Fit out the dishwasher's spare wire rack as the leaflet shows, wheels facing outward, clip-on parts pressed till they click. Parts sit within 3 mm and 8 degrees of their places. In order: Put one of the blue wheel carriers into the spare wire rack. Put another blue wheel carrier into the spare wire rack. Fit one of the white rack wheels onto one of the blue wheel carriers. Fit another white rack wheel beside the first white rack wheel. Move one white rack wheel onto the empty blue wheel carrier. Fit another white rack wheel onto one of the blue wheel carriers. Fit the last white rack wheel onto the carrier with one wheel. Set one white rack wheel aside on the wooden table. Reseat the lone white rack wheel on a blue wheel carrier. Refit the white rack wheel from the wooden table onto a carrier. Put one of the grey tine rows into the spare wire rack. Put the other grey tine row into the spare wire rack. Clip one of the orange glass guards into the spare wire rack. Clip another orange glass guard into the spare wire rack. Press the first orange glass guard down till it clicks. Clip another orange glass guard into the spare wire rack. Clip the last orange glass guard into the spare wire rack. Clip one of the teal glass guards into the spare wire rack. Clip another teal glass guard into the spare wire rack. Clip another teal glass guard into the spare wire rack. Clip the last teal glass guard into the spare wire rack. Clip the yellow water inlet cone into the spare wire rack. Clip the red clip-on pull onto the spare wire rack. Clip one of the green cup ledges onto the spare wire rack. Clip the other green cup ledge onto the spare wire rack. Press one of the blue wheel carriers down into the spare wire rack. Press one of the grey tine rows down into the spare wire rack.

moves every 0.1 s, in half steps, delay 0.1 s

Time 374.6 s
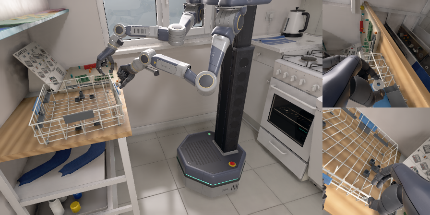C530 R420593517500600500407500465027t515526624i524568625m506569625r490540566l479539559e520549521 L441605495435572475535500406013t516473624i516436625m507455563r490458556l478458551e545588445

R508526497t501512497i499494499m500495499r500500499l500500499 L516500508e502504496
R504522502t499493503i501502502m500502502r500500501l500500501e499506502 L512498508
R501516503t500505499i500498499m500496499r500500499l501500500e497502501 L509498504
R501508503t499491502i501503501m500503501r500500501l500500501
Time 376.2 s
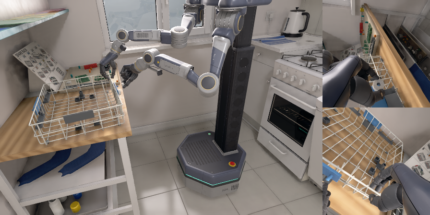C530 R422600515500600500407500464007t515534624i524556626m506557625r490540566l478539559e523552521 L445605496435572475535500406013t516473624i516436625m507455563r490458556l478458551e547590445

Rt500504500i500498500m500495500
Ri499499499m500500499
Rt500504500i499500499m500501499
Rt500501500i499496499m500497499
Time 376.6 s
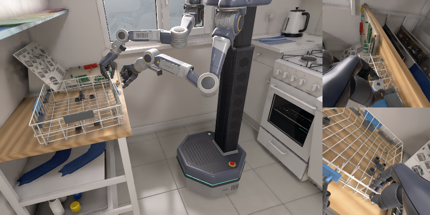C530 R422600515500600500407500464001t515538624i524554626m507554626r490540566l478539559e523552521 L445605496435572475535500406013t516473624i516436625m507455563r490458556l478458551e547590445

Rt500506498i499493498m499493498r500500499l501500499
Rt501510496i498490497m499491497r500500497l501500497
Rt501512495m499491496
Rt501512495i498491497r500500497l501500497
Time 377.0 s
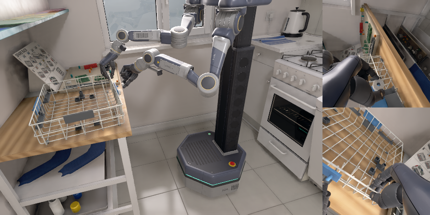C530 R422600515500600500407500464000t515539624i524552626m506552625r490540565l479539558e523553521 L445605496435572475535500406013t516473624i516436625m507455563r490458556l478458551e547590445

Rr500500497l501500498
Rl500500498
Rr500500497l500500498
hold
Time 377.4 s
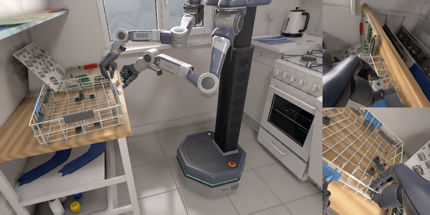C530 R422600515500600500406500465000t515540623i524552626m506551625r490540560l479539554e523553521 L445605496435572475535500406013t516473624i516436625m507455563r490458556l478458551e547590445

Rr500501497l500501498 L501498503
L497498501
L492498498
Rt501511496r500501498l500501498 L488498497
L488498497
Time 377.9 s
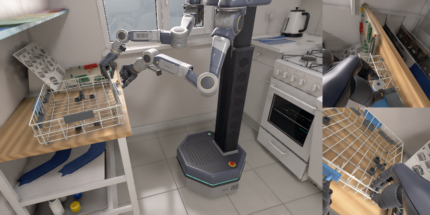C530 R422600515500600500406500465000t515540623i524552626m506551625r490541558l479540553e523553521 L444605496435572475535500406013t516473624i516436625m507455563r490458556l478458551e547589445

L490498497
Rr499502499l500501500 L492498498
L494498499
L494498499
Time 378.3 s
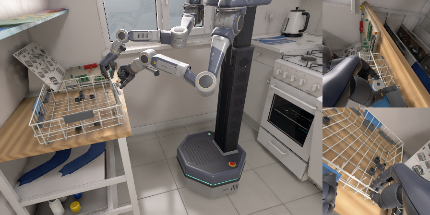C530 R422600515500600500406500465000t515540623i524552626m506551625r490542556l478541551e523553521 L441605495435572475536500407013t516473624i516436625m507455563r490458556l478458551e545588445

L494498499
L495498497
L498498499
hold
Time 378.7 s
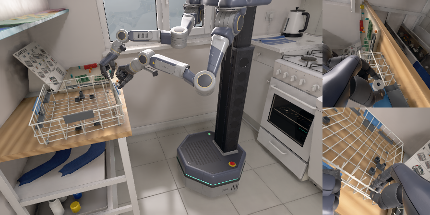C530 R422600515500600500406500465000t515540623i524552626m506551625r490543556l478542551e523553521 L439605494435572475535500406012t516473624i516436625m507455563r490458556l478458551e544587444

hold
L499498502
L497498501
L496498500
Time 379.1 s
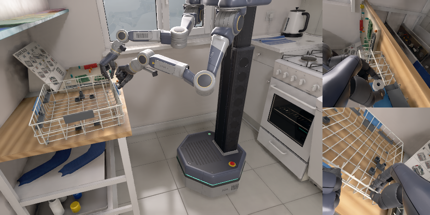C530 R422600515500600500406500465000t515540623i524552626m506551625r490543556l478542551e523553521 L439605494435572475535500406012t516473624i516436625m507455563r490458556l478458551e543587444

L496498500
L496498500
L496498500
hold
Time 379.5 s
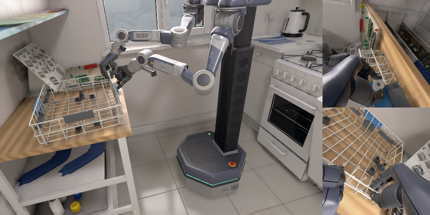C530 R422600515500600500406500465000t515540623i524552626m506551625r490543556l478542551e523553521 L437605494435572475535500406012t516473624i516436625m507455563r490458556l478458551e542586444

hold
hold
L500502500
L500506500
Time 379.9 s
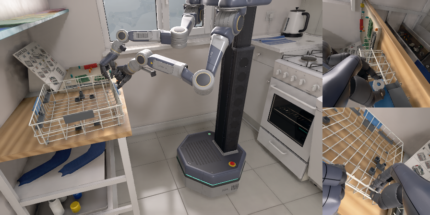C530 R422600515500600500406500465000t515540623i524552626m506551625r490543556l478542551e523553521 L437605493435572475535500407012t516473624i516436625m507455563r490458556l478458551e542586444

L498508499
R505494504 L498510499
Ri497490496m499494497 L496512498
L496514498
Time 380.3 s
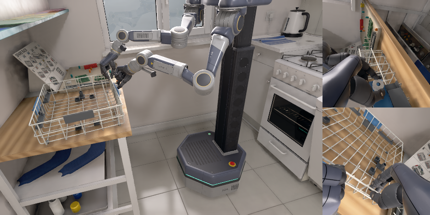C530 R423600515500600500406500465000t515541623i525553626m506552626r490543556l478542551e523553521 L437605494434571475536501407012t517472624i515436625m507455563r490458556l478458551e542586444

R505496504
Rt500509497m500492496
hold
Lt499488497r500499500
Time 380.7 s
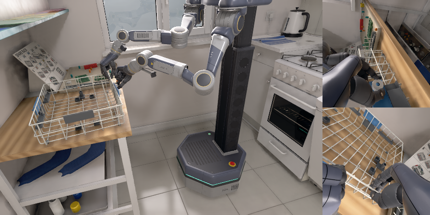C530 R423600515500600500406500465000t515541623i525553626m507552626r490543556l478542551e523553521 L437606494434571475536500407012t517472624i515436625m507455563r490458556l478458551e542586445

hold
R504494502 L502492501t497492498i501508498
R501494503 L505486503
L507486503t497492498
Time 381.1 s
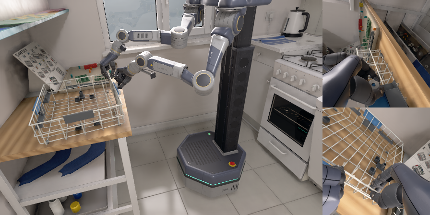C530 R422600515500600500406500465000t515541623i524552626m507551625r490543556l478542551e523553521 L437607493435572475536500407002t517466623i517443624m507455563r490457556l478458551e542587445

L509492504t498492498i500505499
L509496504t500499500i500501500
L510496507t500504501i499498501l500500501
Lt500504502i499497502m500501502r500501502l501501502
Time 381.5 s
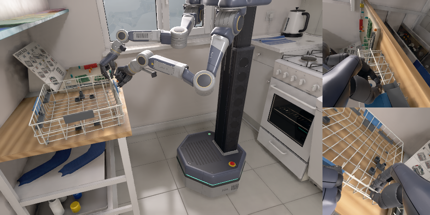C530 R422600515500600500406500465000t515540624i524552626m507551625r490543556l478542551e523553521 L438606493435572475536500407000t515461622i517447623m507455563r490457556l478458551e543587444

Lt500503501m500501503r500501503l501501503
L503498504t500505502i499493502m499501510r500502509l501502508
hold
Lr500501505
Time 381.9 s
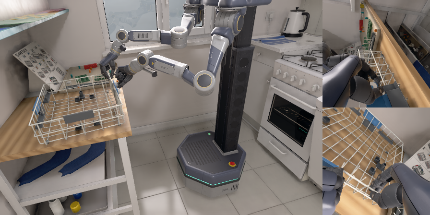C530 R422600515500600500406500465000t515540624i524552626m507551625r490543556l478542551e523553521 L438606494435572475535500406004t515467624i516441625m506457570r490459563l479460557e543587445

Lt499503500i499497500m500500502r500500502
Lt499508500i499493500m500500502
L503496504t499504500i499498500m500500501
L503494504t500511499i500491500
